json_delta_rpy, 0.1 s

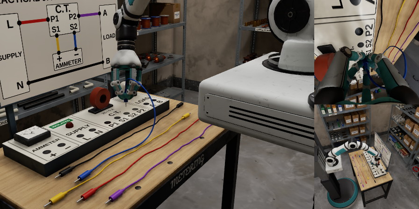R 601 -27 906, -25 31 -92, -56 73 40, 8, tips 0 -20 142, 9 -3 146, 5 6 142, -5 6 142, -11 -2 146. Base. Camera -137 677 1267, 61 -71 -36, -76 -65 -1

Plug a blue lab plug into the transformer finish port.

{"arm": {"position": {"x": 0.0, "y": -3.2, "z": -5.5}, "rotation": {"roll": -0.7, "pitch": 0.1, "yaw": 0.0}}}
